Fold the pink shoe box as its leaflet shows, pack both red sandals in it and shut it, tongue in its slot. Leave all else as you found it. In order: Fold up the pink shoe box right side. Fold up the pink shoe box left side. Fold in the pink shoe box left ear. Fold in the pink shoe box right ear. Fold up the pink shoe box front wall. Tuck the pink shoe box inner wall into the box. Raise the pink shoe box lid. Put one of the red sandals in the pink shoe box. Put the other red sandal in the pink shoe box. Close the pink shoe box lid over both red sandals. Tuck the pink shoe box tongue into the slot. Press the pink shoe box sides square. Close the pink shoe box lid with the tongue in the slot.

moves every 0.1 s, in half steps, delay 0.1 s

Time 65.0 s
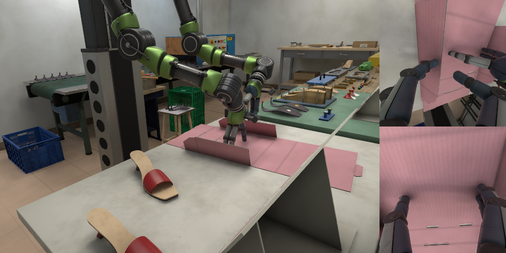C519 R536600470500600499444500417126t500424646i512573647m488573647e452508480 L554583501477591466449459424038t500527630i512484650m488460640e502513570

L534512554504500496500
L532518550506500496500
Rm500498501 L526522540m500501502
Rt500501500 L518518528m500501504
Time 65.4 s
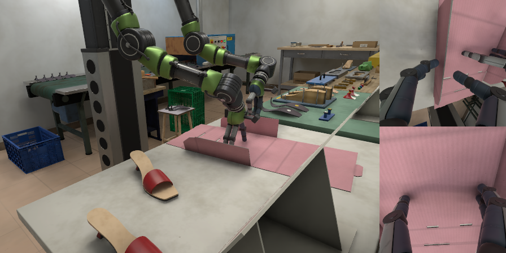C519 R536600470500600499444500417126t500425646i512573646m488574647e451508480 L560586511479593469448462423037t500527630i512484650m488460640e505512572

L508512516m500503504
L504504506m500502504
Ri500499502m500498501
hold
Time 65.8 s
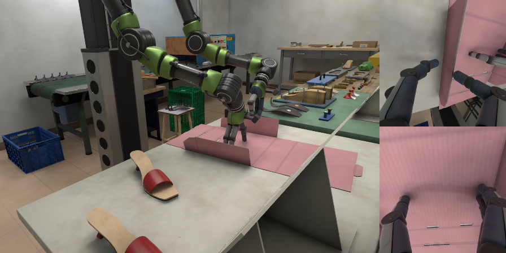C519 R536600470500600499444500417126t500425645i512574646m488574647e452508480 L562587513479593469448463423037t500527630i512484650m488462645e506512572

Lm500501501
Ri500498501
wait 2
Ri500498500 L500500498
hold
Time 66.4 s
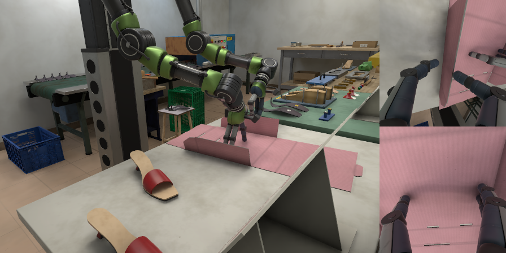C519 R537600470500600499444499417126t500425645i512574647m488574647e452508480 L562587513479593469448463423036t500527630i512484650m488463646e506512572

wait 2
Lt500501502
Lt500505508
Lt500505508
Lt500513507
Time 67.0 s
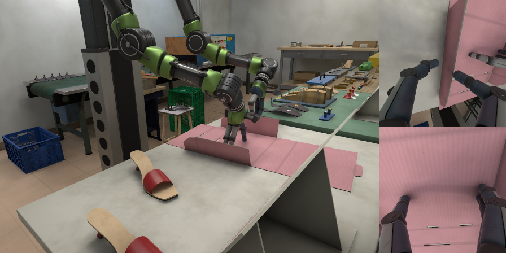C519 R537600470500600499444500417126t500425645i512574646m488574647e452508480 L562587512479593469448463423039t500530635i512484650m488463646e507512572

Lt500516505
Lt500516504
Rm500498500 Lt500514504
Lt500513503
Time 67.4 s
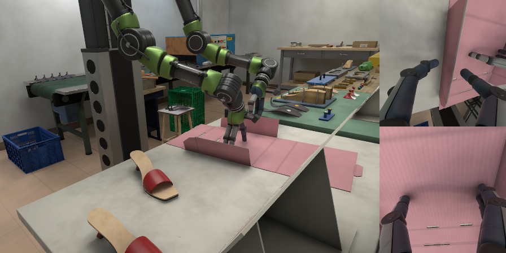C519 R537600470500600499444500417126t500425645i512574646m488574647e452508480 L562587512479593469448463423054t500545641i512484650m488463646e507512572

Lt500513502
Rm500498501 Lt500513501
Lt500513500
Ri500497501 Lt500513499
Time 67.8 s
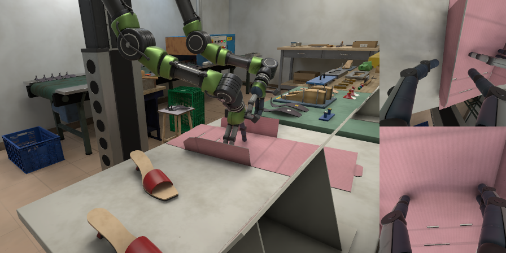C519 R536600470501600499444500417126t500425645i512574646m488574646e452508480 L562587512479593469448463423072t500563644i512484650m488463646e507512572

Lt500513498
Lt500513497
L486502506t500513496
L462506514498496500500t500512495
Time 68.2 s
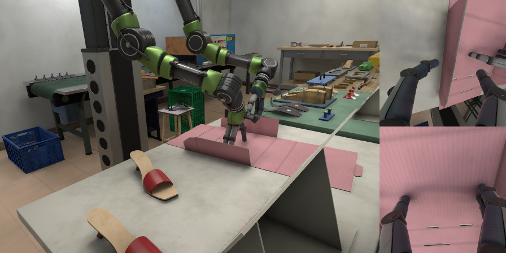C519 R536600470500600499444500417126t500425645i512574646m488574646e452508480 L562587512479593469448463423087t500577642i512484650m488463646e507512572

L440512524498494502500t500512494
L428516530498492502500t500510494
L426518532498494502500
L424516532498494500500t500503498
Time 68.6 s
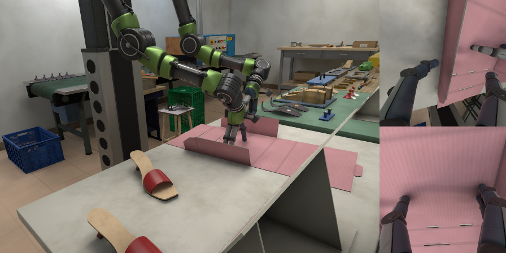C519 R536600470501600499444500417126t500425645i512574646m488574646e452508480 L552589516479592468451462422103t500593635i512484650m488463646e494516577

Rm500498502 L426516532498494500500
L426514534498492500500
Ri500498502 L426516534498492502500
L424518536498494502500
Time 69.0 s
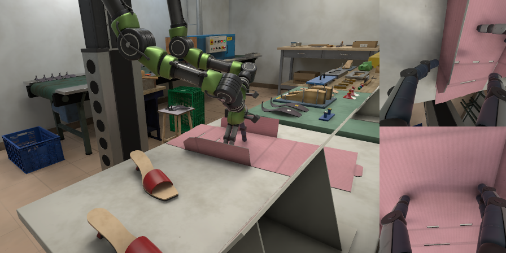C519 R537600470500600499444500417126t500425645i512574646m488574647e452508480 L540592522481592466454461420105t500595634i512484650m488463646e480517582

L432514524498496502500
L444504506
Rm500498500 L460496486500494500500
L470494476500484500500
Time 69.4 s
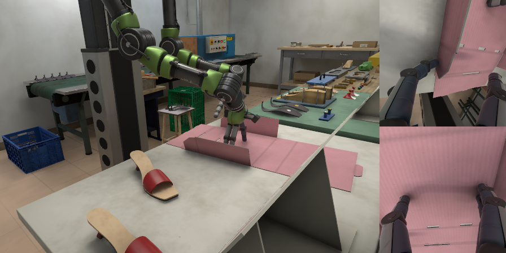C519 R537600470500600499444499417126t500425645i512574647m488574647e452508480 L529594525481591464457459420105t500595634i512484650m488463646e471517585

Ri500498500 L476496470500476500500i500501500
L478496468500472500500
Rt500500501i500497500 L484496464500470500500
L488496464498470500500
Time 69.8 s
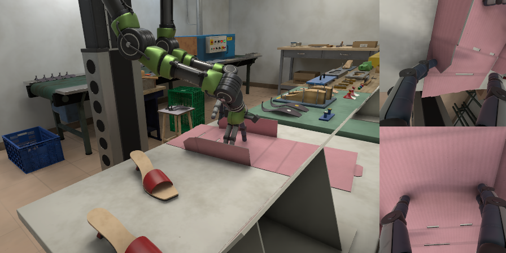C519 R536600470500600499444499417126t500425645i512574647m488574647e452508480 L525593520486592463468460414106t500595634i512481651m488463646e465517588

L494498462498470500500
Rm500498500 L498500464498470500500
L504500464498470500500
L510498464498470500500
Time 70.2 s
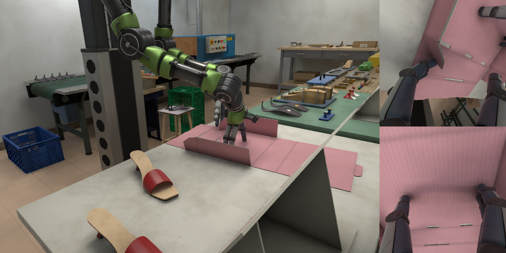C519 R536600470501600499444500417126t500425646i512574646m488574647e452508480 L525593515491592461482460410106t500595634i512481651m488463646e463516591

Rt500501500i500498501 L514498464498470498500
Rt500501499m500498501 L516498466500470498500
L520498468500470498500
Ri500498501 L526496472500470500500
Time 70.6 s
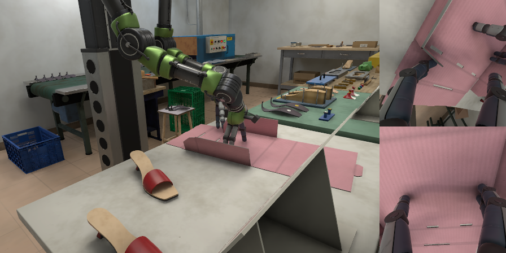C519 R536600470501600500444500417126t500425646i512574646m488574646e452508480 L527593509499591460498460409106t500595634i512481651m488463646e463516593

L524496478498474500500
hold
L504498494
Rm500498502
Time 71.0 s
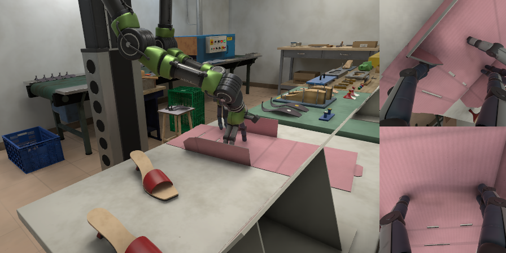C519 R536600470500600499444500417126t500425645i512574646m488574646e452508480 L531593505505591460512459409106t500595634i512482651m488463646e464516593

hold
Rt500501501
Rm500497501 L500500500
R494508502 L506500506498492500500
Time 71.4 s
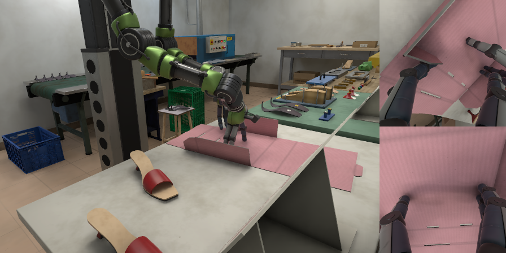C519 R537600470500600499444499417126t500425645i512574646m488574647e452508480 L531592504505591460512459410106t500595634i512482651m488463646e464516593

L510500510496484498500
L514500508496478498500
L516500500496476498500
L518498494494476498500
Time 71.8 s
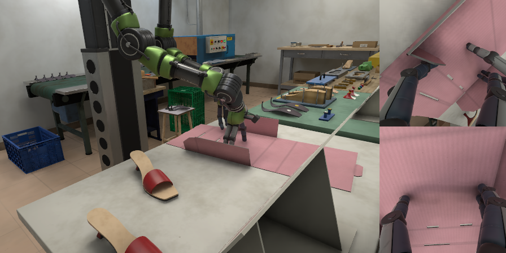C519 R536600470500600499444500417126t500425645i512574646m488574647e452508480 L533593505509591459520458412105t500595634i512484650m488463646e463516594

L520498494494476498500
L520498496494476498500
Rt500502501 L520498496494478498500
L516498498496484498500
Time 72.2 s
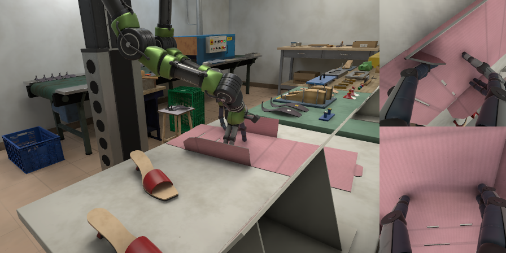C519 R536600470500600499444500417126t500425645i512574646m488574647e452508480 L537592504517589457533454418105t500595634i512484650m488463646e463516595

L512498500
hold
hold
hold
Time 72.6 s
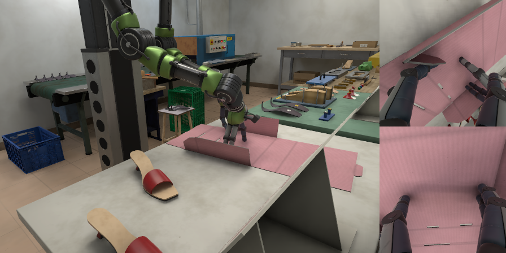C519 R536600470500600499444500417126t500425645i512574646m488574647e452508480 L539592504519588457536453419105t500595634i512484650m488463646e463516595

L504498500
L506498500
L506498500
Ri500498502
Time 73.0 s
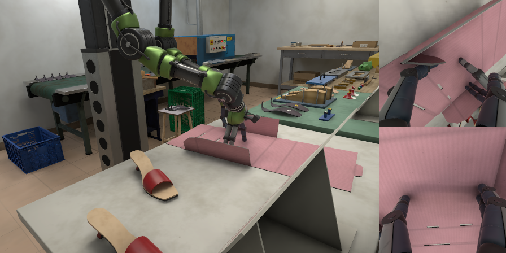C519 R536600470500600499444500417126t500425645i512574646m488574647e452508480 L539592504519588457536453419105t500595634i512484650m488463646e463516595

hold
L500500500
Ri500497501
hold
Ri500497500
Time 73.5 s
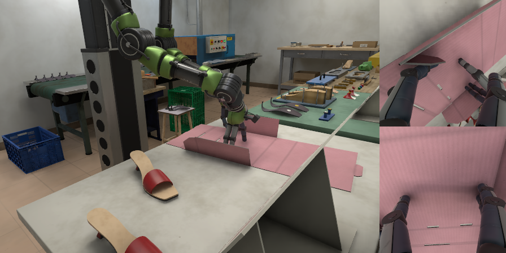C519 R537600470500600499444499417126t500425646i512574647m488574647e452508480 L540592504519588457536453419105t500595634i512484650m488463646e464516594

hold
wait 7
Rm500497500
hold
hold
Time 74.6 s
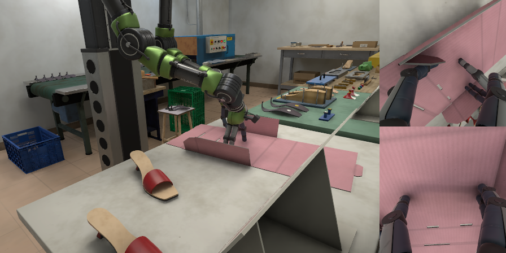C519 R536600470501600499444500417126t500425646i512574646m488574646e452508480 L540592504519588457536453419105t500595634i512484650m488463646e464516594

Rm500497501
hold
Rm500497502
hold
Rm500497502
hold
hold
hold
Ri500497502
hold
hold
hold
Ri500497501
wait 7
Ri500497500
hold
hold
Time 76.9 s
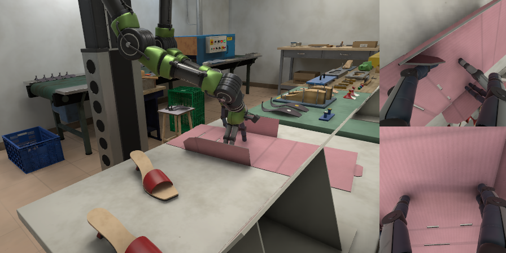C519 R536600470500600499444500417126t500425646i512574647m488574647e452508480 L540592504519588457536453419105t500595634i512484650m488463646e464516594

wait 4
Ri500498501
Ri500498502
hold
hold
hold
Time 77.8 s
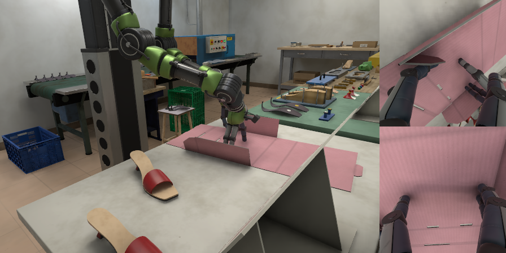C519 R536600470500600499444500417126t500425646i512574647m488574647e452508480 L540592504519588457536453419105t500595634i512484650m488463646e464516594

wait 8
Rt500502500i500498500
hold
hold
hold
hold
hold
Rt500502501
Ri500498501
Rt500502502
hold
hold
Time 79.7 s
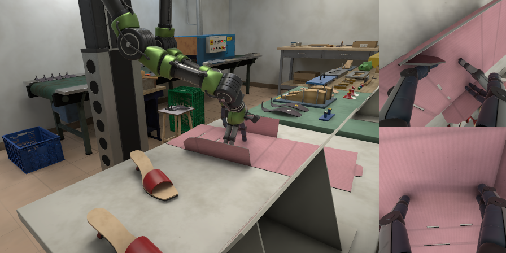C519 R537600470500600499444499417126t500425645i512574646m488574647e452508480 L540592504519588457536453419105t500595634i512484650m488463646e464516594

hold
Ri500498501
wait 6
Rt500501500
hold
hold
Ri500498502
hold
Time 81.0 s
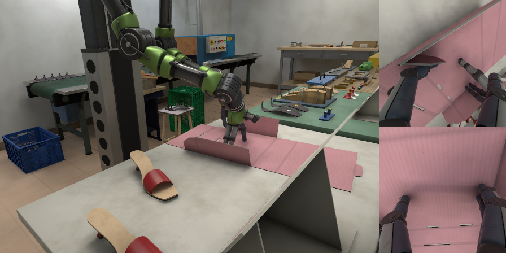C519 R536600470500600499444500417126t500425645i512574647m488574647e452508480 L540592504519588457536453419105t500595634i512484650m488463646e464516594

Rm500496501
Ri500497501
hold
Ri500498500m500497501
hold
Rt500502501
hold
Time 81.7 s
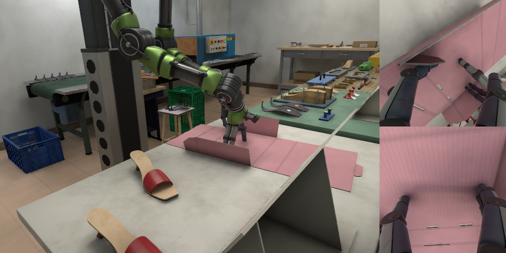C519 R536600470501600499444500417126t500425645i512574647m488574646e452508480 L540592504519588457536453419105t500595634i512484650m488463646e464516594

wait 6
Ri500497500
hold
Rm500498502
Ri500498501
hold
Rm500497501
